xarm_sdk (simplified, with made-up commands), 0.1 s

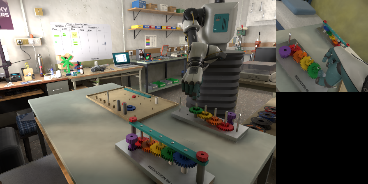R 591 -215 919, 6 6 -100, 94 -35 3, 15, tips 17 26 106, 17 68 108, 6 44 74, -10 40 66, -21 39 59. Base. Camera 1265 -348 1160, -94 -16 -30, -16 99 -3
arm.set_servo_cartesian([591.4, -214.6, 919.0, 178.0, -4.7, 69.6])
arm.set_gripper_position(133)
arm.move_thumb(16.7, 25.8, 106.0)
arm.move_index(17.1, 67.9, 107.5)
arm.move_middle(6.3, 43.9, 73.8)
arm.move_ring(-9.9, 39.9, 65.9)
arm.move_little(-21.3, 39.1, 59.1)
base.move(0.0, 0.0, 0.0)

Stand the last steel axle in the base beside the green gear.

arm.set_servo_cartesian([587.6, -226.7, 926.2, 178.0, -4.6, 69.6])
arm.set_gripper_position(114)
arm.move_thumb(17.7, 27.3, 106.0)
arm.move_index(18.1, 64.9, 107.5)
arm.move_middle(6.4, 43.9, 73.9)
arm.move_ring(-9.9, 40.6, 65.3)
arm.move_little(-20.9, 38.9, 58.8)
base.move(-0.1, -0.1, 0.0)
